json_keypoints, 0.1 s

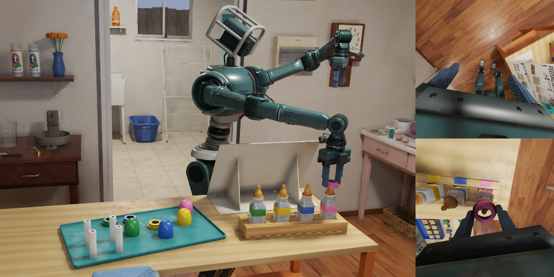R 622 -380 177, 0 0 -100, 53 85 0, 50. L 494 176 458, 0 0 -100, 0 -100 0, 110. Base. Camera 916 -1865 689, -46 86 -25, 88 48 3
{"right": {"points": [622.5, -379.8, 297.1, 604.0, -409.7, 177.2, 640.6, -350.3, 177.1]}, "left": {"points": [493.9, 176.1, 577.5, 494.0, 111.1, 457.5, 493.8, 241.1, 457.5]}, "base": [0.0, 0.0, 0.000]}

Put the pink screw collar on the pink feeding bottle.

{"right": {"points": [623.2, -380.2, 279.0, 607.1, -406.7, 159.1, 638.9, -354.1, 158.9]}, "left": {"points": [493.8, 176.1, 577.5, 494.0, 111.0, 457.6, 493.8, 241.0, 457.5]}, "base": [-0.2, -0.2, 0.000]}
